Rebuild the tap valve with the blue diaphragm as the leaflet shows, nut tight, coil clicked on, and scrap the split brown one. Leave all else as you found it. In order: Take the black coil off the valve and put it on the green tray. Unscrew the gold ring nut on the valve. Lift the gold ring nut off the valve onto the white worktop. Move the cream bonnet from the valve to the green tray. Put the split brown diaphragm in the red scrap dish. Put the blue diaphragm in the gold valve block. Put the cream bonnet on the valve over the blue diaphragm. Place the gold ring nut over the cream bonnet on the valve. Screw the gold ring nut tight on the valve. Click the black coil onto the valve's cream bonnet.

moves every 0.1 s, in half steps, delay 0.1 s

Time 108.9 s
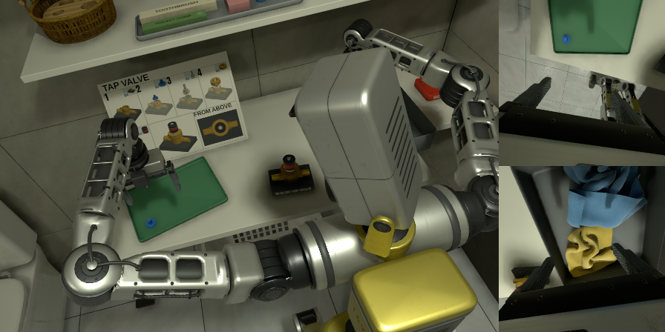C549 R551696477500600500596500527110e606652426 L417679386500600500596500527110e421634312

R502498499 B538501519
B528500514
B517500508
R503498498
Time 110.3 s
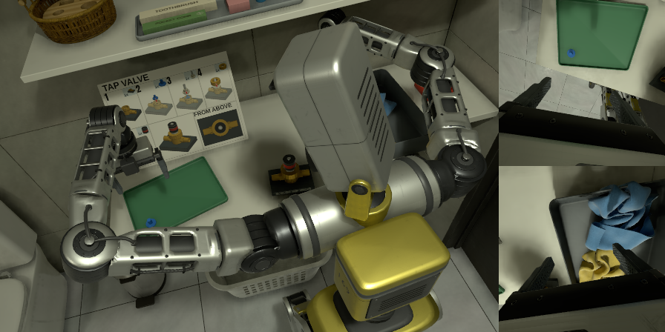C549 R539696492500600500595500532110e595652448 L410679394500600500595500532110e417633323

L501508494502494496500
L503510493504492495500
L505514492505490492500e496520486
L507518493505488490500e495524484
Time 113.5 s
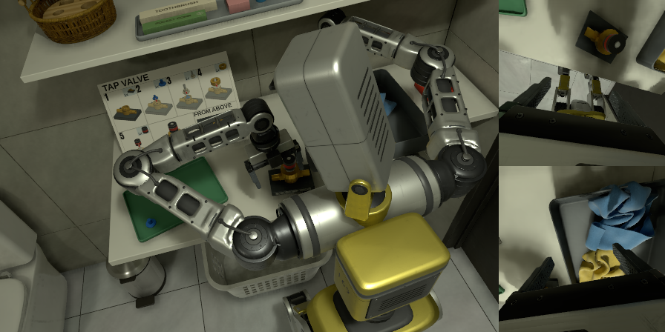C549 R539696492500600500595500532110e595652448 L496695402511599499594490532110e422647379

L500506488502500515500e518466510
L498506492501500513500e517472508
L500504496501500509500e513480506
L500502496501500506500
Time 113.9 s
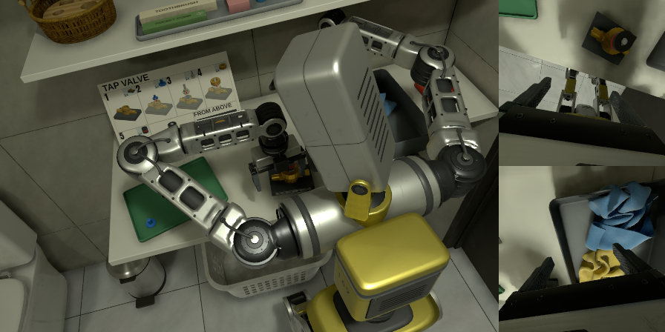C549 R539696492500600500595500532110e595652448 L496696401502600500595499532110e425642380

hold
hold
L500500504500500500460
L504500518500500500460
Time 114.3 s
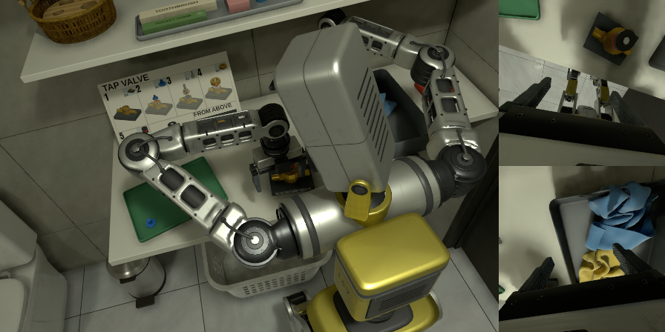C549 R539696492500600500595500532110e595652448 L496696400500600500595500532108e426640381

L509500537500500500463
L515498566
L518500587
L518506594
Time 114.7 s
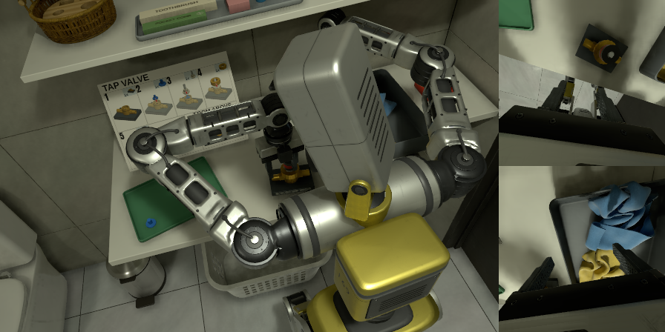C549 R539695492500600500595500532110e595652448 L498696411500600500595500532056e429641385

L517512588
L512522558
L507530526e511510514
L502520508
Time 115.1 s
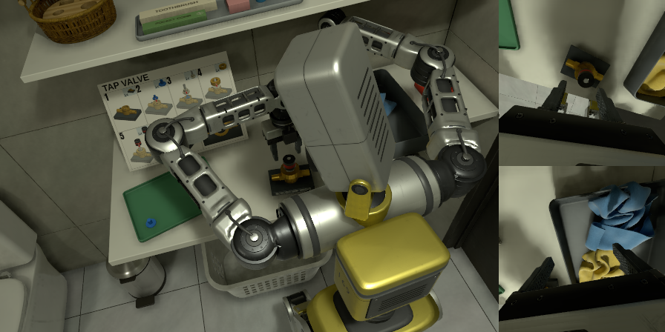C549 R539696492500600500595500532110e595652448 L501699426500600500595500532056e436643394

L501506502
hold
hold
L501518506
L504536510
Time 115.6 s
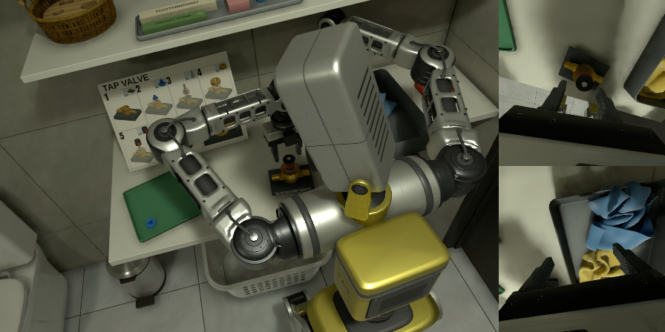C549 R539696492500600500595500532110e595652448 L501701427500600500595500532056e437645395

L502546508
L502546503
L502534499
L502518499
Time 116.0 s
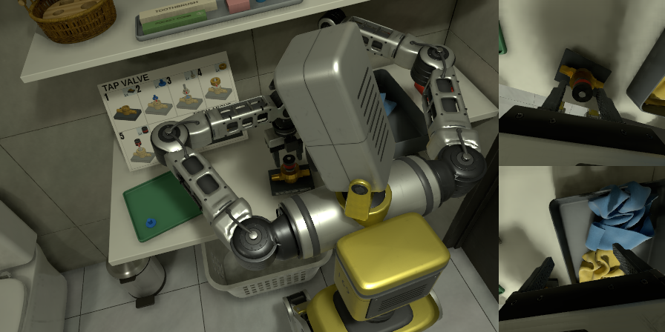C549 R539696492500600500595500532110e595652448 L502711428500600500595500532056e437649397

L499508498
hold
hold
L500498500500500500460
